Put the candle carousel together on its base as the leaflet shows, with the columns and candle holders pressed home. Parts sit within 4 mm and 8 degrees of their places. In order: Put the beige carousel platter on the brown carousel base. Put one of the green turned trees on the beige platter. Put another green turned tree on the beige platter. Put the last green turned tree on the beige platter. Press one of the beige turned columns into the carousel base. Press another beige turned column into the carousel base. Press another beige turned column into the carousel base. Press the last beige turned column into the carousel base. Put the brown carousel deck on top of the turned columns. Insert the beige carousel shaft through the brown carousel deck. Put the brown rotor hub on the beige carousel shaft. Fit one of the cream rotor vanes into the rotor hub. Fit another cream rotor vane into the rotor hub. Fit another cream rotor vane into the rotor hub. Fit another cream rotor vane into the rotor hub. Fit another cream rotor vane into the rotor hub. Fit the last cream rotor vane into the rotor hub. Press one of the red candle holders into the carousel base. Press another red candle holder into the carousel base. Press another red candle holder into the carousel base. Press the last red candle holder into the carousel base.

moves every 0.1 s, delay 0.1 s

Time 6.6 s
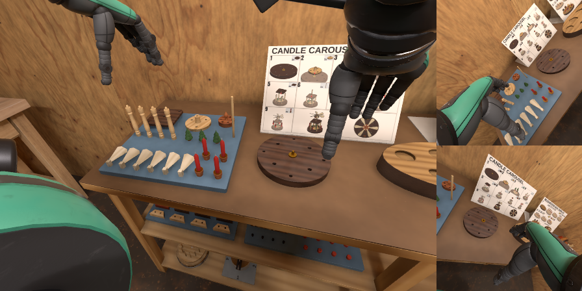C538 R541541314500600500559499581096t515488623i521606624m504606625r487607622l472604602e593517247 L457526352500600499441499419096t515512623i521394624m504394625r487393622l472396602e400546309 E536532

hold
R500496499e500492497 L500496499
R499488499e499478492 L499488499e502492501
R499479499e497466489 L498480498e503485501
R499475498e496462488 L499475498501500499500e502479500
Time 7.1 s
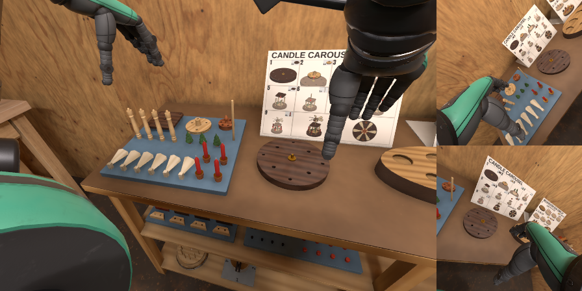C537 R542541315500600501559499580096t515488623i521606624m504606625r487607622l472604602e593514245 L458526353500600499441500420096t515512623i521394624m504394625r487393622l472396602e401546311 E536532

R500475499e496465489 L500475499e501477499
R501479500e496469491 L501479500500500500500e501479500
R501486501e497475493 L501485502e502484500
Re499486496 L501494502499500501500e503494501
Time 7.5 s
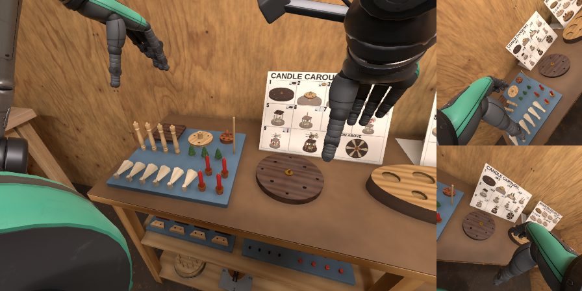C536 R544542318501600500559499580096t515488623i521606624m504606625r487607622l472604602e594510245 L461527357500600500440500420096t515512623i521394624m504394625r487393622l472396602e404547314 E536532

R501499502 L501499501
hold
R500499500
hold
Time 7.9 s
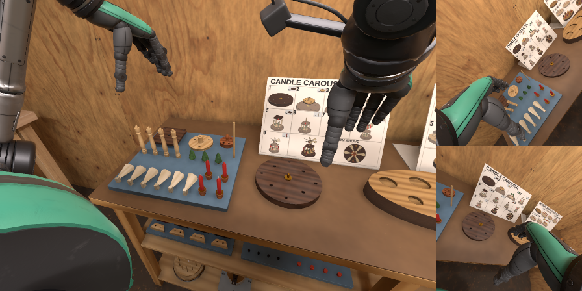C535 R545543319500600500560499580096t515488623i521606624m504606625r487607622l472604602e594510244 L461529357500600499440499420096t515512623i521394624m504394625r487393622l472396602e405549314 E536532

hold
B504499503
B511498509
B520498516
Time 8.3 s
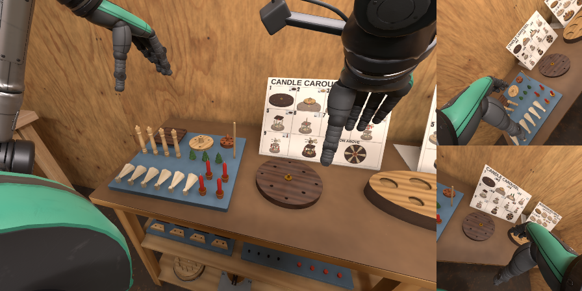C535 R545543319501600501560499580096t515488623i521606624m504606625r487607622l472604602e595511245 L461528357500600500440500420096t515512623i521394624m504394625r487393622l472396602e406549316 E536532

L503501504 B527497521
B533496525
B535495527
B535495527
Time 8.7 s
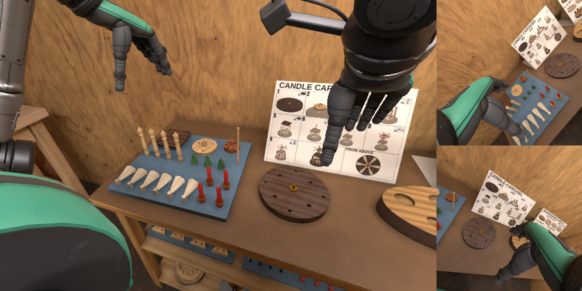C535 R545543319500600500560499580096t515488623i521606624m504606625r487607622l472604602e594510244 L461529357500600499440499420096t515512623i521394624m504394625r487393622l472396602e405548314 E536532

B531496524
B525497520
B517498514
B509499507
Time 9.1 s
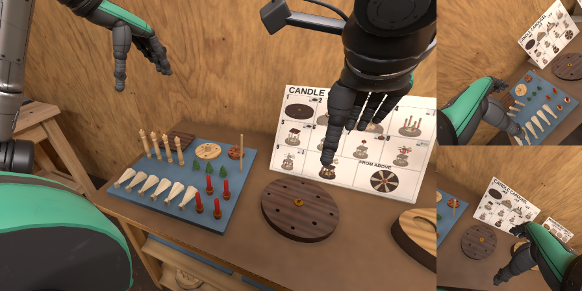C536 R544543319500600500560500580096t515488623i521606624m504606625r487607622l472604602e594510244 L461529357499600499440499420096t515512623i521394624m504394625r487393622l472396602e405548314 E536532

hold
hold
hold
hold
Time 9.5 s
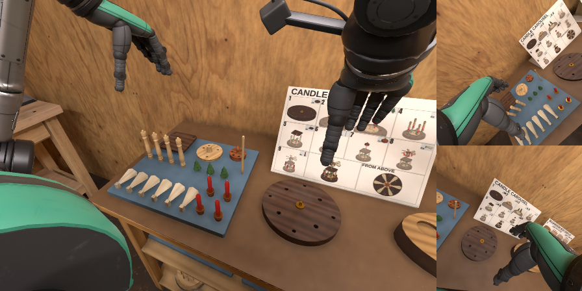C535 R545543319501600501560499580096t515488623i521606624m504606625r487607622l472604602e595510245 L461528357500600499440499420096t515512623i521394624m504394625r487393622l472396602e405548315 E536532

hold
hold
Li501500500r500505501
Lm501500500r500528499l501515506
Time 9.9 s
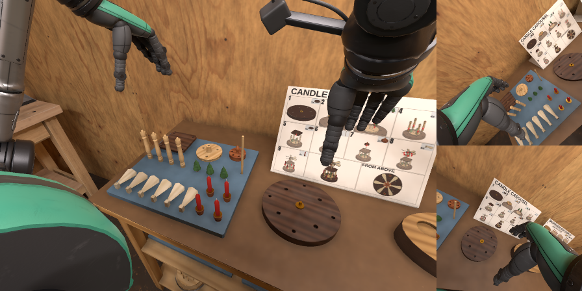C535 R545543319500600500560499580096t515488623i521606624m504606625r487607622l472604602e594510244 L461528357500600499440499420096t515512623i521394624m504394625r487394622l472396602e405548314 E536532

Li502500500m502500500r501560478l505546502
Lr502560452l507564478
Lr504537447l506549454
Ll503521458
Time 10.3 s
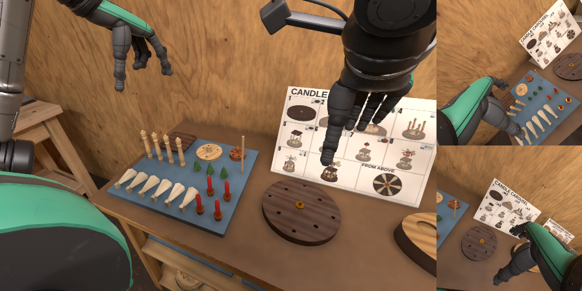C535 R545543319500600501560499580096t515488623i521606624m504606625r487607622l472604602e594510244 L461528357500600499440499420096t515512623i523394624m506394625r490460580l478460585e405548315 E536532

Ll500500478
Lr500499497l500499493
R502499497 L502500502t500496501i501507501m500504500r500499499l501500496
R508497492 L508501509t500490501i501513501m500510500l501500497e493488496
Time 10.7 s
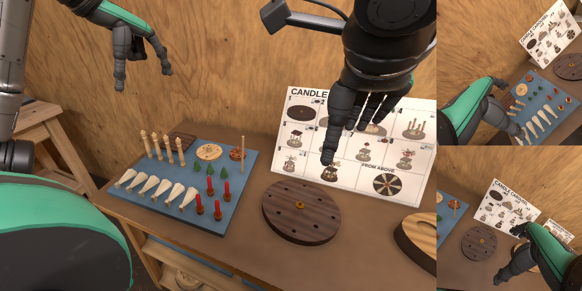C535 R545543319500600501560499580096t515488623i521606624m504606625r487607622l472604602e595510244 L461529358500600499440499420096t515512623i523396625m506394625r490460567l478461561e405548315 E536532

R517495485501500499500 L515505518t500489501i500514501m500512500e490480494
R526494477 L521513527t500488500i500512500m500512500e492479495
R534494470501500499500 L523523534501501500500t500488500i500512500m500512500e494480496
R540495464502500499500 L523534538t500487500i500511500m500512500
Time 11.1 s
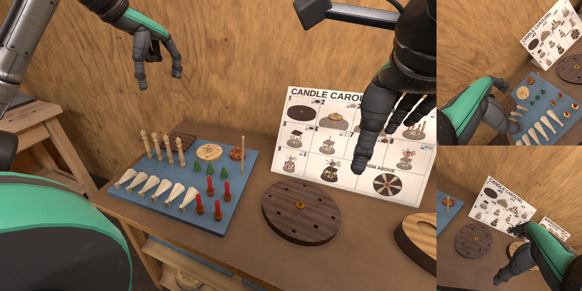C535 R555541309502600502560497580096t515488623i521606624m504606625r487607622l472604602e603511233 L469534369499600499440498420071t515497624i524413626m506409625r490460566l479461559e401538312 E536532

R543496461502500498500 L521542540501501499500t500486500i500511500m500512500
R545496460502500497500 L519545540t500488500i500512500m500512500
R545496459503500497500 L516548539501501499500t500490500i500505500m500512500
R545497459503500498500 L515550537t500492500i500506500m501505500
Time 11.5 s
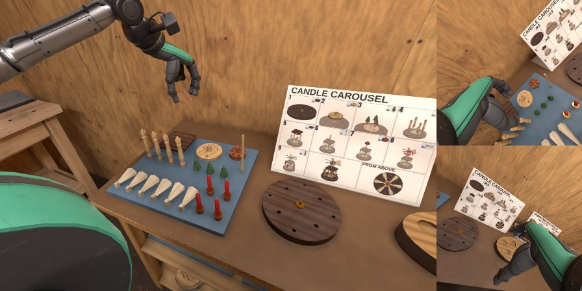C535 R575539292505600507559491580096t515488623i521606624m504606625r487607622l472604602e614517209 L477554385499600498439498421041t515482624i524427626m506424625r490460566l479461559e402519310 E536532

R545499460503500498500e507517432 L514552536502501499500t500498500m501505500
R545499460503500497500e499517431 L513553536502501499500t500497500
R544499460503500497500e492519432 L511554534502501499500t500497499i500503499m500504499r500500499
R544500459503500497500e484520434 L510556531501501499500t499500500i500500499m500501500
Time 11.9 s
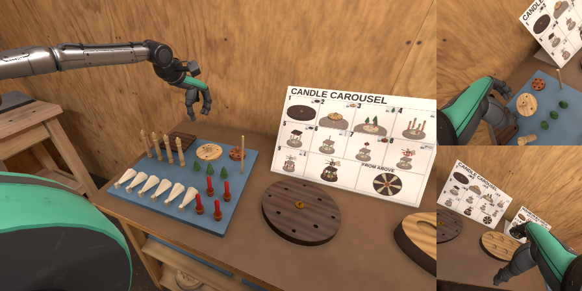C535 R594539275509599513559485580096t515488623i521606624m504606625r487607622l472604602e614525179 L482577400499600499438498422033t515478624i524430625m507429625r490460566l479461559e414513319 E536532

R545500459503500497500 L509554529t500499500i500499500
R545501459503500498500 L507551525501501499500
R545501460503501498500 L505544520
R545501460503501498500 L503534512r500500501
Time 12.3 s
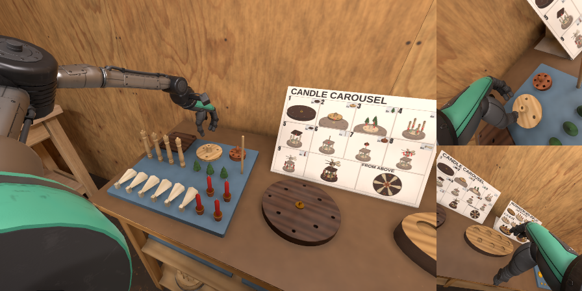C535 R614539257512598517558479579096t515488623i521606624m504606625r487607622l472604602e602533152 L484599411499600498437498423033t515477624i524429625m507429625r490460566l479461559e426520328 E536532

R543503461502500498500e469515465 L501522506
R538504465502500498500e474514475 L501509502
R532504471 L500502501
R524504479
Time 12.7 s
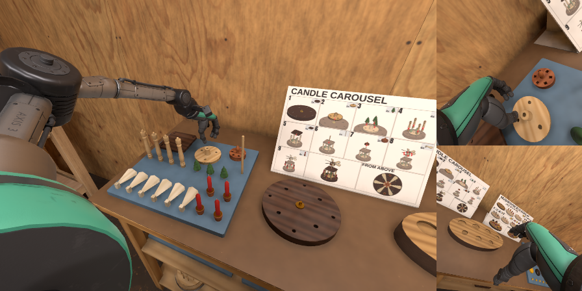C535 R631541242515597520557475578096t515488623i521606624m504606625r487607622l472604602e591539140 L485604413500600499437499422033t515477624i524429625m507429625r490460566l479461559e429523330 E536532

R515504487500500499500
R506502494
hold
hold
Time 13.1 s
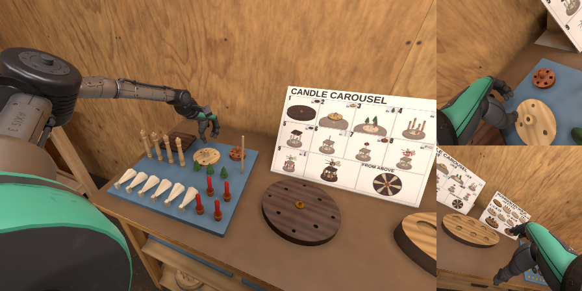C535 R635542238515597521557474578096t515488623i521606624m504606625r487607622l472604602e588539138 L485605413500600500437499422033t515477624i524429625m507429625r490460566l479461559e429523330 E536532

R500500500
hold
L499498496
L497495490
L494495484e486489491
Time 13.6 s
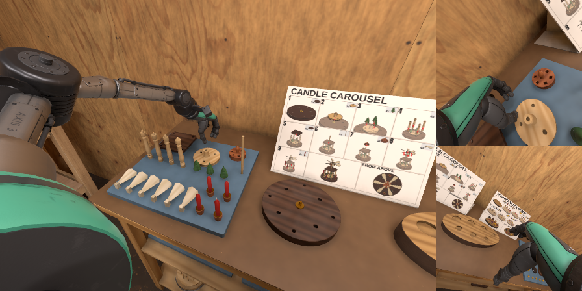C535 R635542239516597520557474578096t515488623i521606624m504606625r487607622l472604602e588539138 L484604412500600500437499422033t515477624i524429625m507429625r490460566l479461559e427521328 E536532

L492497479e484487489
L493502480e486492491
L496506486500500500500
L498505493
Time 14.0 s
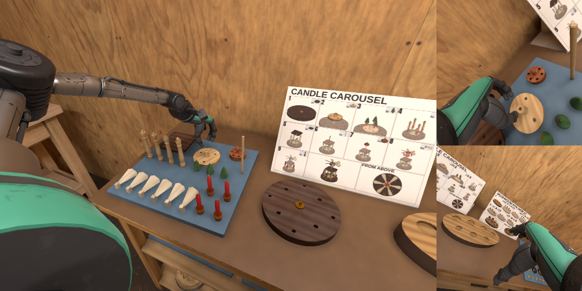C535 R635542239516597520557474578096t515488623i521606624m504606625r487607622l472604602e588539139 L482604404500600500437500422032t515477624i524429625m507429625r490460566l479461559e421518325 E536532

hold
hold
hold
L501509500
